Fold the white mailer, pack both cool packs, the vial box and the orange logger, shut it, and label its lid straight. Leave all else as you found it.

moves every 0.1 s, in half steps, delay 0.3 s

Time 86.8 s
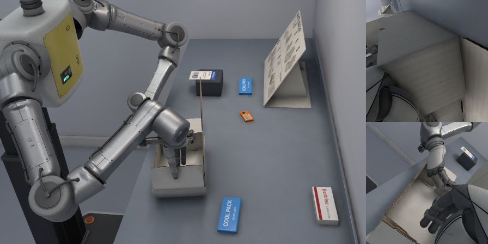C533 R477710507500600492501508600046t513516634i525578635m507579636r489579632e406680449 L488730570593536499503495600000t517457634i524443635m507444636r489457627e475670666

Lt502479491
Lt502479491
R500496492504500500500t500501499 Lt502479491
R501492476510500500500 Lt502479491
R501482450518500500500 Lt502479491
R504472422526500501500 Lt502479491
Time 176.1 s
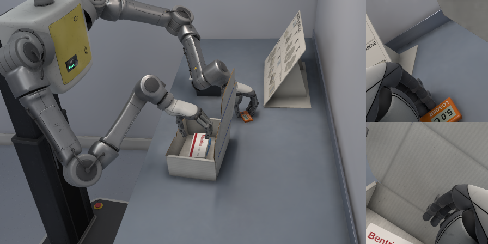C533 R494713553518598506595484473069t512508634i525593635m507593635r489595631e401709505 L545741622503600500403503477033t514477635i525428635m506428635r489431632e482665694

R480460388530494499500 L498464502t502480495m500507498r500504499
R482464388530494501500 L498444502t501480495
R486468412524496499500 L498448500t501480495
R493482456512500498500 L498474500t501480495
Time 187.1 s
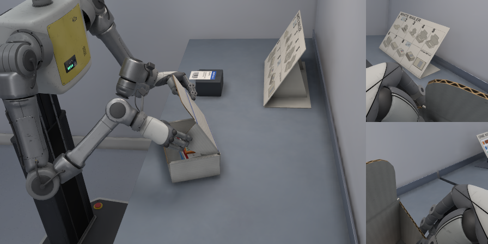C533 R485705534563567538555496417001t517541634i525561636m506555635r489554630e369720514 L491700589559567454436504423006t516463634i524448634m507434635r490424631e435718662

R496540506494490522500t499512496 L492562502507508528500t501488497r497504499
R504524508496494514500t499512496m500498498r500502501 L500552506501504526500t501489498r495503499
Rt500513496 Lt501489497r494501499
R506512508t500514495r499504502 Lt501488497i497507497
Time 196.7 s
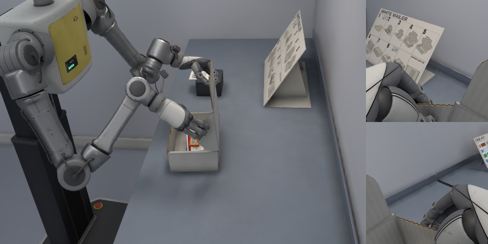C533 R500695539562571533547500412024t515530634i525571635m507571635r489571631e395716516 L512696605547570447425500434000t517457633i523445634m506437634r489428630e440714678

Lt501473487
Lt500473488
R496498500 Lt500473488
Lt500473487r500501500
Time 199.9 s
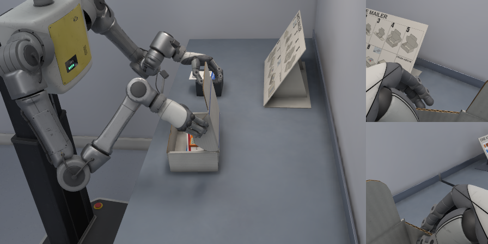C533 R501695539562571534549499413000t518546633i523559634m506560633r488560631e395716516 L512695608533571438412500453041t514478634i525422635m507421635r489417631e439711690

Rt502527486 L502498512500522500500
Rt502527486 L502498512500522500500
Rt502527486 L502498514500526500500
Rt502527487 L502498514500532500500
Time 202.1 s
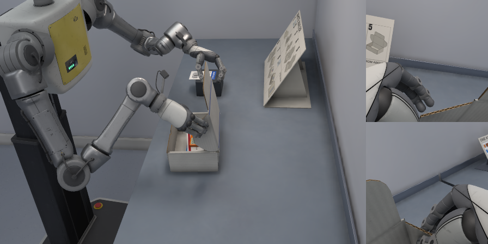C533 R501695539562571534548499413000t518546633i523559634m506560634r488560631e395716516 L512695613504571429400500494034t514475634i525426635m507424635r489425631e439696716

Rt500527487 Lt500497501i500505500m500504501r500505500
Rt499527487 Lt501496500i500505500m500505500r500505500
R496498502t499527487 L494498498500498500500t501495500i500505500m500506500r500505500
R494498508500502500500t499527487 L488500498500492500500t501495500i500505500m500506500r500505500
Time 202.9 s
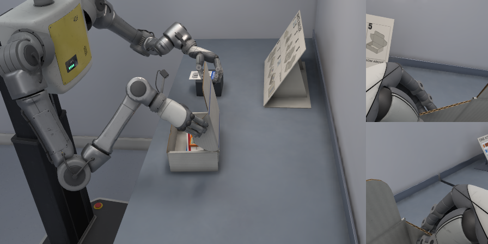C533 R500695540563571533548499412000t518546633i523559634m506560633r488560631e395716517 L511695613507570429400500490014t516467634i525437636m507436636r489436631e438697715

R498498506500504500500t499526487 L470502483500462498500t501495500m500501499e486548424
R500498504t499526487 L468502479500462500500t500497500e488548416
Rt498526487 L468504477500462500500t501491497i499505498m500505498r500502499e492542410
Rt498526487 L471502471500462500500t502480492i497512494m499510496r500504499e496536404
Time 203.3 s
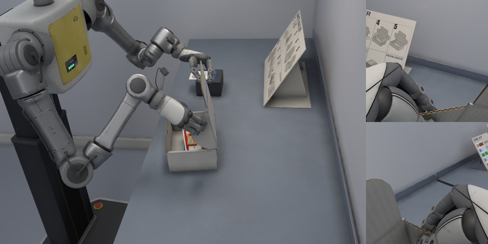C533 R500695543564570530543500410000t518546633i523559634m506560633r488560631e396717521 L506696612527571434407500462002t517461635i525445636m507441636r489436631e433709701

Rt498526488 L471502467500462500500t503470485i496517491m499513494r500506498e498528402
Rt498525488i499483493 L475502463500466500500t503471486e496524402
Rt498524488i499481492 L479502462500472500500t503472487m499513494e488522402
Rt497524488r500499500 L485502462500480502500t502473487i496518491e484518412
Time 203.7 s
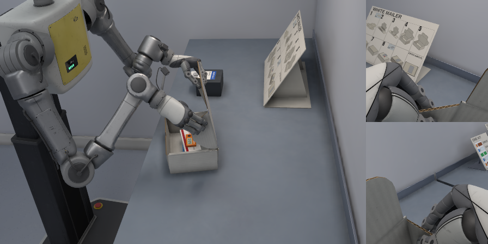C533 R500695543564570530542500409000t518547633i523561635m506560633r489558631e397717521 L501696609542570443419500441000t517459634i524446635m506442636r489437631e431716687

R498500508t497523489i497483493 L489500462500486502500t502473488m499511495e488510428
R498500510500498500500t497523488 L495500464500492500500t502473487i496519491m500509496e497504446
Rt497523489 L497500468t502473487e503502464
Rt497521489i496480492m500494497r500498499 Lt502473487m500508496e506500480
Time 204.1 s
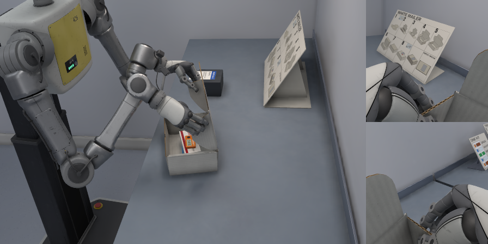C533 R500695541565571529541500409000t518548633i527563635m506560634r489557630e397717521 L498697603552571452432500426000t517458633i524443636m506445635r489441630e429720669

Rt502525487m500494497 Lt503472486m500509495
Rt502524487 L498500488498504500500t503472486
Rt502524487 Lt503472486
Rt502524488 Lt503472487
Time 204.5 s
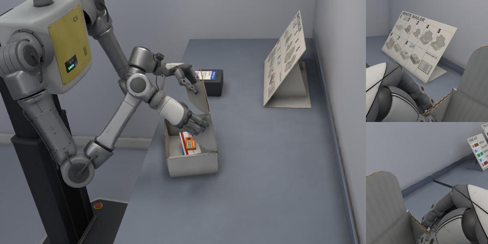C533 R500695541565571528540500408000t518549632i525566636m507562634r489556630e397717522 L497697600554571455436501423000t517458633i525442636m506445635r489441630e428721661

R498500510t502524488 L498498490t503472487
R496498506t502523488 L496496496t503472487
R494498502t502523488 L498496498500506500500t503472486
R492498500500500500500t502523488 L506496492500510500500t503472486
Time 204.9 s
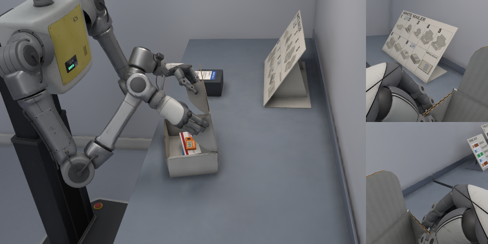C533 R500695541565571528540499408000t519550632i524567636m507563634r489555630e397717522 L497697600555570455436500423000t517458633i526442636m507444635r489441630e428721661

R490498496500508500500t502523488m499493497 L516496484500514500500t503472486
R490498492500514500500t502523487 L527498477500520500500t503472486
R488500488502520500500t502523487 L537498471498526500500t503472486e534486521
R484500484502524500500t502523487i498477491 L541498465498530500500t503472486
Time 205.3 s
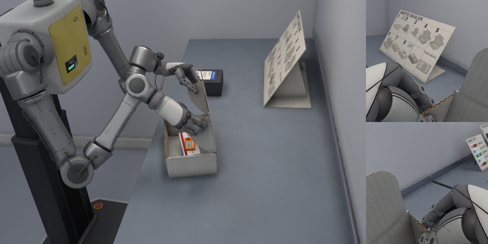C533 R499695540566571527539499408000t519550632i524566636m507563634r489556630e396718521 L498697600553571453433500425000t517457633i526443636m507444635r489441630e428721662

R484500484500526500500t502523487e508500518 L543498461500532500500t503472486
R484498486500526500500t502523487e512500516 L541498459500532498500t503472486
R486498490500522500500t502524488i495478492 L537496461498528498500t503472486
R490498494500516500500t502524488 L527498469498522500500t503472486
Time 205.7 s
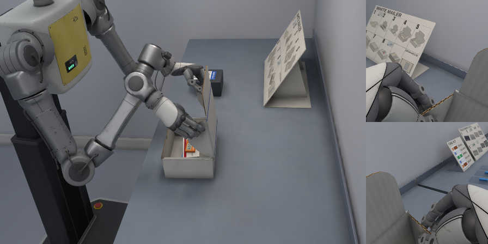C533 R496695535569570516523500403000t519550632i526566636m506562634r489556630e396718525 L506697594544571445422500438000t517457633i526443636m507444635r489441630e434719665

R494498500500510500500t502524488 L515496476498516500500t503472486
R496498504t502523487 L504496484t503472486
R498498504500500500500t502523487 Lt503472486
Rt502523488i497477491 Lt503472486
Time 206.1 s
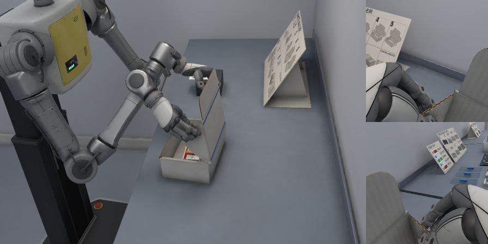C533 R494695531571571505507500400000t519550632i525566636m506562634r488556630e398719528 L513697588534571439413500451000t517457633i526443636m507444635r489441630e440716668

Rt502523488 Lt503472486
Rt502523488r500498499 L496498496t502482493i497512495m499506497
Rt501523488 L498498500500504500500t500497499i499502499m500501499
Rt501523487 L500498508500506500500t500501500i500499500m500499500r500499500
Rt501524488 L500496522500510498500e503492538
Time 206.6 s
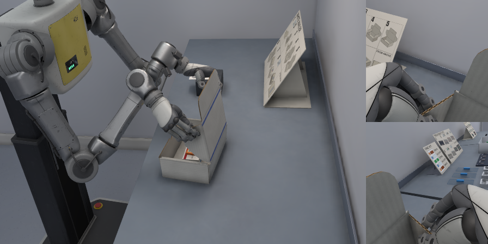C533 R493695531571571503504500400000t519550632i525566636m506562634r488556630e398719529 L514697587533571438412500453000t517457633i526443636m507444635r489441630e441715668

Rt502524487i497480492m500495498 L501496532500514498500t500500499i500499500m500499500r500498500
Rt502525487i498481493 L499494534498516500500t500501500r500498500
Rt502525487i498483493 L497496532500518500500t499503500i500496500m500497500r500496500
Rt502526487 L497496528500516500500t499508500i500491499m500490499r500491501
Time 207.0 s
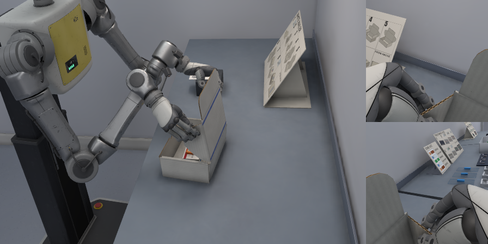C533 R494695531571571503505500400000t518549632i525564636m506561634r488557630e398719529 L514697589531571437410500456002t517459634i526441636m507442635r489441629e441714672

Rt502526487 L498496522500512500500t498511500i499489499m500488499r500489501
Rt502526487 Lt498512501i499489500m499488500r500488501
Rt502526487 Lt498510501i499490501m499491501r500489501
Rt502526487 Lt499505500i500494500
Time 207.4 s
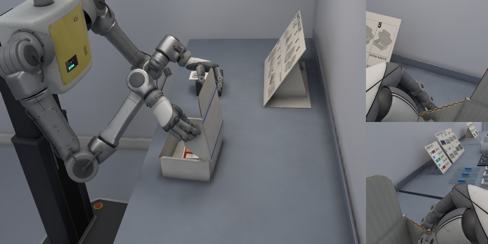C533 R494695531571571504506500400000t518548633i525562636m506561634r488559630e398718529 L514696596523571433406500467010t516463633i526437636m507438635r489435630e441712683

Rt502526486m500496498 L498498500t500501500m500497500r500497500
Rt502526486i498485494 Lt500499500r500501500
Rt502526486 Lr500502500e508492510
Rt501526487 Lr500502500e519482524
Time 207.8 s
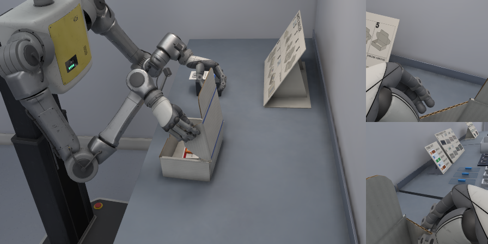C533 R494695531571571504506500400000t518548633i524562635m506561634r488559630e398718529 L514696597522571433405500470036t514476634i525424636m506424635r489421631e441712685

Rt501526487 Le529472535
Rt501526486r501495498 L496498502500502500500t500498500i500501500m500502500r500502500e527472537
Rt501526486 L490498510500506500500t501495500i500504500m500505500r500505500e505484530
Rt501526486 L484496516500508500500t501495500i500504500e488498522
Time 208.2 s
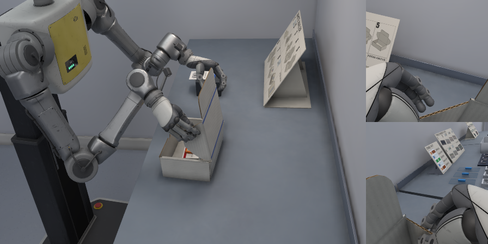C533 R494695531571571504506500400000t518548633i525562636m506561634r488559630e398718529 L514696597522571433405500469036t514475634i525423635m506423635r489422631e442710688

Rt501526486r500495498 L486496512t501495500i500504500m500505500r500505500
Rt501526486 Lt501496500i500504500m500505500r500505500
R498498500t501526487 Lt501496500i500504500m500505500r500505500
Rt501526487 Lt501496500i500504500m500505500r500505500
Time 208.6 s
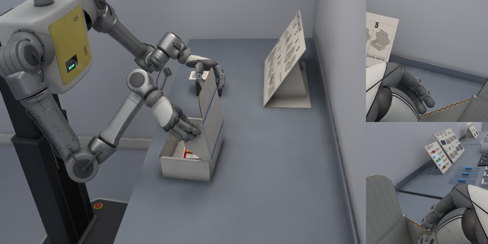C533 R494695531571571504506499400000t518548632i525562636m506561634r489559630e398718529 L512696600519571432404500473027t515471634i525427635m506428635r489427631e443707695

Rt501526486 Lt501496500i500504500m500505500r500505500
Rt501526486 L496498498500498500500t501496500i500505500m500505500r500505500
Rt501526486 L490498494500490500500t501496500i500505500m500505500r500505500
Rt501526486 L482498488500480500500t501496500i500505500m500505500r500505500
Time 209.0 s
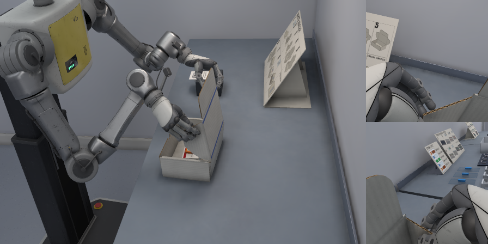C533 R494695531571571504506499400000t518548633i525563636m506561634r489559630e398718529 L512696600519571432404500473018t516466634i525431635m506433635r489433631e443707695

Rt501526486 L474500479500472500500t501496500i500505500m500501500r500505500
Rt501526487 L469502475500470500500t501496500i500505500m500499500r500505500
Rt501526487 L467502471500470500500t501496500i500505500r500504500
Rt501526486 L467502467500470500500t501496501i499500500
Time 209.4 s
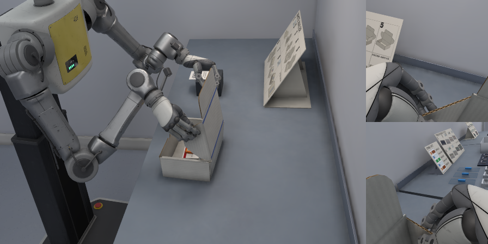C533 R494695532571571504506499400000t518548632i525563636m506562634r489559630e398718529 L510696599524571433406500466007t517461634i525437635m506439636r489439631e442709690

Rt501526486 L469500463500472500500t500499500i499503499m500501500r500502500e496514422
Rt501526487 L471500461502476500500t501487495i498511496m500505498e500508428
Rt501525487 L477500461502484500500t503476488i497519492m500508496e501506436
Rt501525487r500495498 L481500462500490500500t504470485i496523490m499509496e503502446
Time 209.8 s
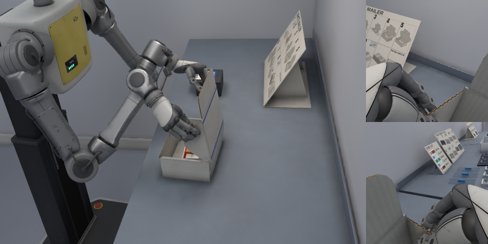C533 R494695531571571504506499400000t518548632i525563636m506562634r489558630e398718529 L504696593540570441417500444003t517457635i525438637m506438636r489445631e439716671

Rt501524487i498481493 L485500462500494500500t503471485i496524489e511496460
Rt500524487 L491500466500498500500t503472486i496523490e517490472
Rt500523488i497479492 L495500476t503472486e514492484
Rt500523488 Lt503472486i500526489e506498494
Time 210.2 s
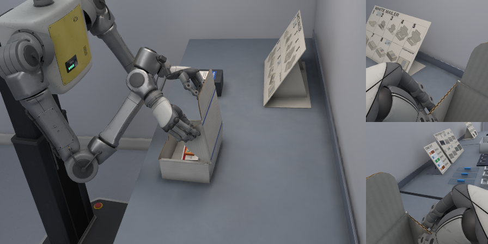C533 R493695531571571503505499400000t519550632i525566636m506562634r489557630e398719529 L501696587546570446424500435000t518456634i525437637m506442634r489446631e438717662

Rt500523488 Lt502473487i502527489
Rt500523488 Lt502473487i502525490
Rt500523488i498477492 L496500490t501474487i499525490
R496500508500492500500t500523488m500494498 L492500490t501474487m501508496
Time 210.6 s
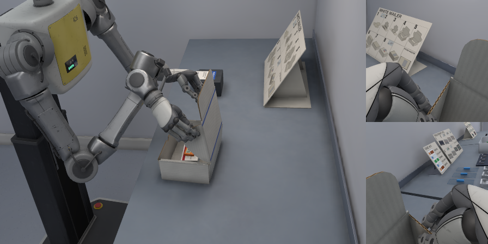C533 R493695531571571503505500400000t519550632i524566636m506562634r489556630e398719529 L500696584549571449427502432001t518455634i519436637m505441634r489446631e441716658

R486504508500478498500t500523488 L482506494t501474487i503527488
R476510509500468496500t500523488i499477491 L472512495496508498500t500474487
R466516513500468496500t500523488r500499500e433508457 L464520497496510496500t500474488i501525490
R462522517500472496500t500523488i498477491r500501501 L460528497496512494500t503472486i499525490
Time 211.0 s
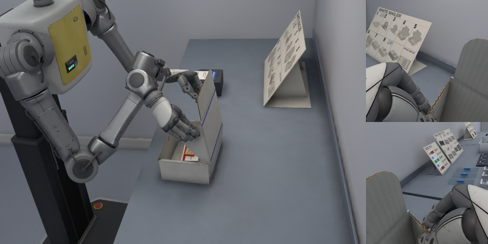C533 R493695531571570504507499400000t519550632i523567637m506563634r489555629e395719527 L499697583548571449426501432000t518455633i518436637m505440635r489446631e440716658

R462530521498476494500t502523487i496475490m500492496 L460536497496514494500t503472486e469510553
R463538523498478494500t502523488 L462546495496518492500t503472486e469508559
R465546523498476500500t502523488i496474491 L466554495500520496500t503472486e473504561
R470550521498474508500t502523488r500499500 L470560495504524504500t503471486e481500554
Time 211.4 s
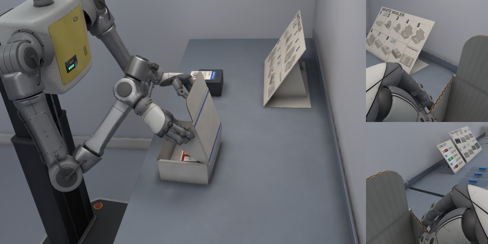C533 R487697531571568515523498403000t519550632i526569637m506564635r489555629e384721521 L494701585550569449427503432002t518455633i526434638m507441635r489446631e435718662

R478554520498474522500t502523488 L480562494510526518500t503471486e495496538
R486554518499476530500t502523487 L488558492513524528500t503471485m499508496e506496518
R496536514501482524500t502524487 L496538490510518522500t504470485m499506497
Rt502524487i499471490m500492497 L496518490504514512500t504469485i495530488
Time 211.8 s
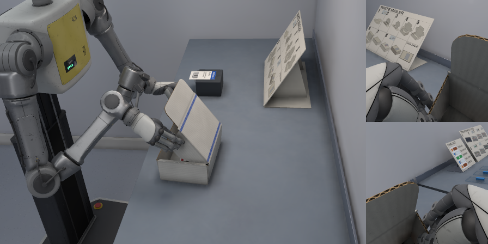C533 R478704533571567522535494406002t519550632i524571637m506565635r489555630e368721515 L487710587550567446423507437004t517456634i526432638m507441635r489446631e428720673

Rt502524488 Lt504468485m500505498
Rt502524488 Lt504468485
Rt502524487 Lt504468485
Rt502524487m499492496 Lt504468485
